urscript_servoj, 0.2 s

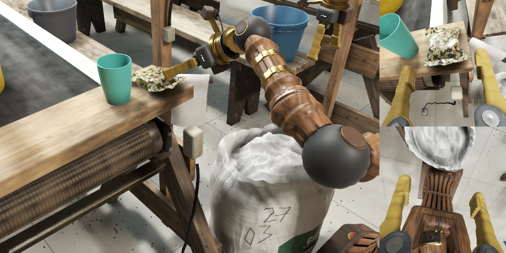R joints 122 1 87 73 120 97 -108, 427 57 908, 0 0 -100, 0 -100 0, 100. L joints 136 72 63 103 70 60 44, 569 443 937, 81 12 -57, 15 -99 0, 100. Torso joints 137. Camera -31 983 1344, 59 -55 -59, -68 -74 1
servoj([2.1253, 0.0194, 1.5123, 1.2682, 2.0989, 1.6869, -1.8774]) # right
rq_move(0) # right
servoj([2.3712, 1.2500, 1.0967, 1.7973, 1.2277, 1.0426, 0.7754]) # left
rq_move(0) # left
set_torso([0.137])

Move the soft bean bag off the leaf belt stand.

servoj([2.1238, 0.0192, 1.5116, 1.2663, 2.0985, 1.6871, -1.8791]) # right
servoj([2.3279, 1.2059, 1.0842, 1.7303, 1.2270, 0.9858, 0.7726]) # left
